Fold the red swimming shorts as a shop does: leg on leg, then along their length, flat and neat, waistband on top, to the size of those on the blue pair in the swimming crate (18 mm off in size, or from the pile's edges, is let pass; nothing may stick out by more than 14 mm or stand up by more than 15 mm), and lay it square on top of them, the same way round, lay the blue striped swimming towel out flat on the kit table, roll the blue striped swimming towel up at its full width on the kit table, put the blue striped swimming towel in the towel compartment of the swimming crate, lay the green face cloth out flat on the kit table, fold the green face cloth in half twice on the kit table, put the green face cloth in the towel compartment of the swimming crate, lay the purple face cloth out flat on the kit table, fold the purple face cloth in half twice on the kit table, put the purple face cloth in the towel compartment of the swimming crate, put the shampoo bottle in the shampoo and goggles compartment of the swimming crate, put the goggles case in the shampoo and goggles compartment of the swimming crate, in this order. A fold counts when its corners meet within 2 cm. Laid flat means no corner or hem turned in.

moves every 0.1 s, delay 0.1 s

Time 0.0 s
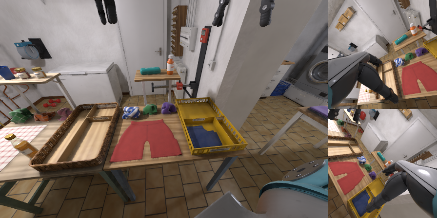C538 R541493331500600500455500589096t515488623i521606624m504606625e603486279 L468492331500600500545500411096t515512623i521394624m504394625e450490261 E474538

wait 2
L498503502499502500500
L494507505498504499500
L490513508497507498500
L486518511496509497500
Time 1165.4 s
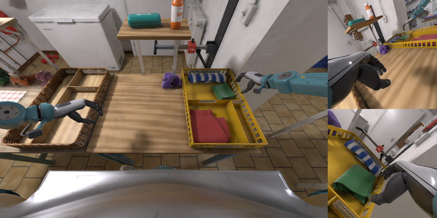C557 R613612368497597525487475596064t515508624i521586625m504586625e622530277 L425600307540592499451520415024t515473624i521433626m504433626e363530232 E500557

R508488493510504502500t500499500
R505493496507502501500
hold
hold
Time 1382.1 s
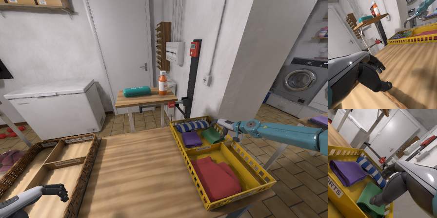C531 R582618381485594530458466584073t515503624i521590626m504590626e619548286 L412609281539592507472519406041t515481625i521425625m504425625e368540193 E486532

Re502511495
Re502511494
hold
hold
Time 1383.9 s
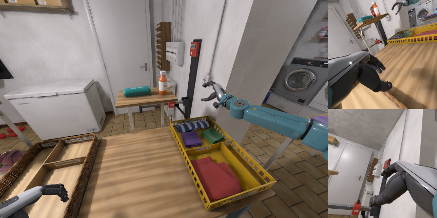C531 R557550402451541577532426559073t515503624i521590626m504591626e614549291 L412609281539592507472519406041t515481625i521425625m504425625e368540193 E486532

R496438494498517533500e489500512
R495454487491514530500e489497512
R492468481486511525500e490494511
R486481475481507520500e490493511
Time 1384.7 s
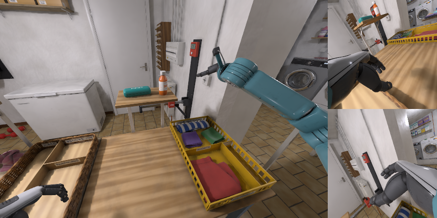C531 R548526384449542575578484561073t515503624i521590626m504591626e607546299 L412609281539592507472519406041t515481625i521425625m504425625e368540193 E486532

R484503468484495500500e494493505
R488503472487495499500e495495504
R492502479491496499500e496497503
R496502488494498499500
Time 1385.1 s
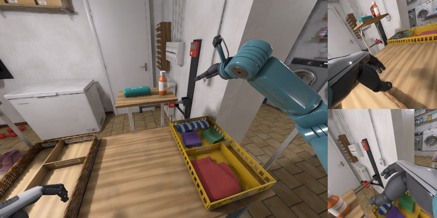C531 R541528371445556561573498568073t515503624i521590626m504591626e605544301 L412609281539592508472519406041t515481625i521425625m504425625e368540193 E486532

R498501495
hold
hold
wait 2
R481499509t500498500i500502500m500502500
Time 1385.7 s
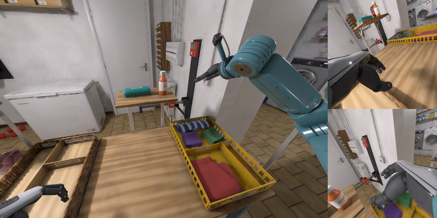C531 R541529369444559559573500569073t515503624i521590626m504591626e604544301 L412610281539592508472519406041t515481625i521425625m504425625e368540193 E486532

R463498518501501501500t500497500i500503500m500503500
R456499521t500497500i500504500m500504500
R460499518501501500500t500498500
R467498515501502501500t500497500i500504500m500504500
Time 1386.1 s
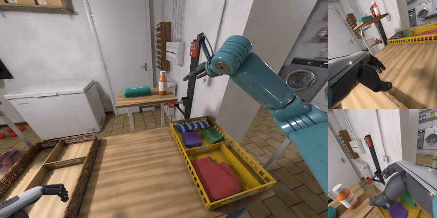C531 R529528374445558559573500568078t515500624i521593626m504593626e593543309 L412610281539592507472519406041t515481625i521425625m504425625e368540193 E486532

R471498513501502501500
R476499511t500496500i500504500m500504500
R481499509501501501500e482495506
R487500506501502501500t500496500i500503500m500504500e490496503
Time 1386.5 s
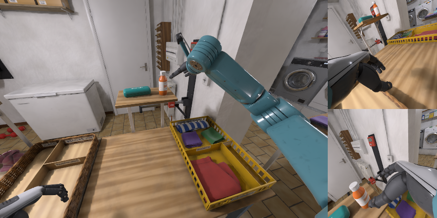C531 R516527380445557561575500567086t515496624i521598626m504597626e580542314 L412610281539592507472519406041t515481625i521425625m504425625e368540193 E486532

R492499503e493498502
R496499501
R499500500501500500500
hold
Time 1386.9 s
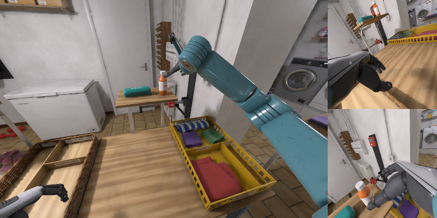C531 R512527382446557562576500565094t515492624i522601626m504601626e576540315 L412609281539592507472519406041t515481625i521425625m504425625e368540193 E486532

hold
hold
R495505503t501501500m500499499
R490509505t501504501i499497501m500500499
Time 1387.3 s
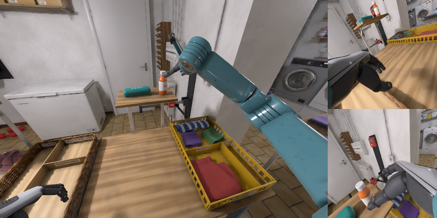C531 R512527382446556563576500565094t515492624i522601626m504601626e576541315 L412609281539592508472519406041t515481625i521425625m504425625e368540193 E486532

R488511506t500501500i500499500m500499500
R488510506t500503500i500498500
R489511507t500506501i500496500m500497500
R489511509t500502500i500498500m500497500
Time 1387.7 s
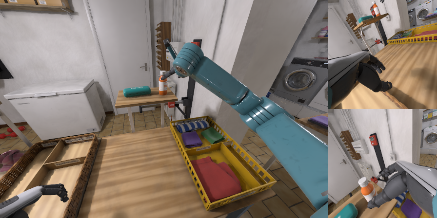C531 R507531384446556563576500565090t515495625i521599626m504600625e572542316 L412609281539592508472519406041t515481625i521425625m504425625e368540193 E486532

R488512511t500502500m500499500
R488512512t500498499m500498500
R488513513t500499500m500499500
R488513514t500504500i500497500m500497500
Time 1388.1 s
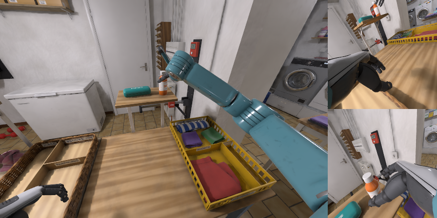C531 R502536389446556563576500565084t515498625i521597626m504598625e568544317 L412609281539592508472519406041t515481625i521425625m504425625e368540193 E486532

R491510512t500503500m500496500
R493507508
R497503504m500499500
Rt500506500i500497500m500498500
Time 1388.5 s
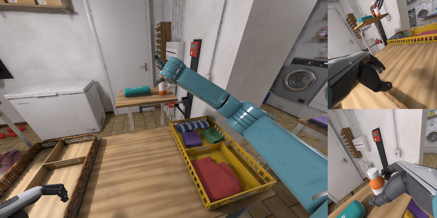C531 R498541394446556563576500565078t515500625i521594626m504594625e563546317 L412609281539592507472519406041t515481625i521425625m504425625e368540193 E486532

Rt500499500i500502500m500499500
R500500500t500504500i500498500m500497500
Rt500498499i500500499m500501500
Rm500501500
Rt500501500m500497500
R499500501t500501500i500499500m500499500
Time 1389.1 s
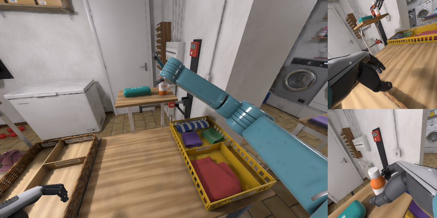C531 R498541394446556563576500565075t515502624i521592625m504593625e563546317 L412609281539592508472519406041t515481625i521425625m504425625e368540193 E486532

R499501502t500507501i500495501m500498500
R499501502t500502500i500496500m500498500
Rt500507500i500492500m500492500
Rt500501500i500500499m500496500
